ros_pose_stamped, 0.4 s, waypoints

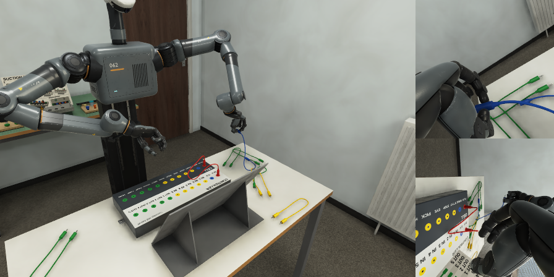R 379 -22 223, 70 25 -67, -34 94 0, 35, tips 16 21 124, 26 72 124, 6 72 124, -13 40 67. L 402 443 179, 0 0 -100, 13 -99 0, 1, tips 17 -33 107, 25 -56 109, 6 -45 65, -13 -42 58. Base. Camera 1216 -447 763, -68 57 -46, 63 77 2
right_pose: {position: {x: 0.3791, y: -0.0216, z: 0.2231}, orientation: {x: -0.157, y: 0.900, z: 0.068, w: 0.400}}
right_gripper: {position: 0.0346}
right_thumb: {thumb_x: 0.0164, thumb_y: 0.0210, thumb_z: 0.1238}
right_index: {index_x: 0.0258, index_y: 0.0720, index_z: 0.1244}
right_middle: {middle_x: 0.0056, middle_y: 0.0722, middle_z: 0.1243}
right_ring: {ring_x: -0.0131, ring_y: 0.0404, ring_z: 0.0668}
left_pose: {position: {x: 0.4019, y: 0.4426, z: 0.1794}, orientation: {x: 0.998, y: 0.067, z: 0.000, w: 0.002}}
left_gripper: {position: 0.0008}
left_thumb: {thumb_x: 0.0169, thumb_y: -0.0329, thumb_z: 0.1069}
left_index: {index_x: 0.0247, index_y: -0.0558, index_z: 0.1085}
left_middle: {middle_x: 0.0056, middle_y: -0.0446, middle_z: 0.0647}
left_ring: {ring_x: -0.0135, ring_y: -0.0420, ring_z: 0.0576}
base: {forward: 0.0000, left: 0.0000, turn_left: 0.000}

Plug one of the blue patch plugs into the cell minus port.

right_pose: {position: {x: 0.3790, y: -0.0216, z: 0.2231}, orientation: {x: -0.157, y: 0.900, z: 0.068, w: 0.400}}
right_gripper: {position: 0.0349}
right_thumb: {thumb_x: 0.0163, thumb_y: 0.0211, thumb_z: 0.1238}
right_index: {index_x: 0.0259, index_y: 0.0720, index_z: 0.1244}
right_middle: {middle_x: 0.0056, middle_y: 0.0723, middle_z: 0.1243}
right_ring: {ring_x: -0.0132, ring_y: 0.0407, ring_z: 0.0672}
left_pose: {position: {x: 0.4318, y: 0.4440, z: 0.2046}, orientation: {x: 0.998, y: 0.067, z: 0.001, w: 0.002}}
left_gripper: {position: 0.0000}
left_thumb: {thumb_x: 0.0189, thumb_y: -0.0359, thumb_z: 0.1059}
left_index: {index_x: 0.0247, index_y: -0.0518, index_z: 0.1065}
left_middle: {middle_x: 0.0056, middle_y: -0.0446, middle_z: 0.0646}
left_ring: {ring_x: -0.0133, ring_y: -0.0420, ring_z: 0.0575}
base: {forward: -0.0002, left: 0.0000, turn_left: 0.000}
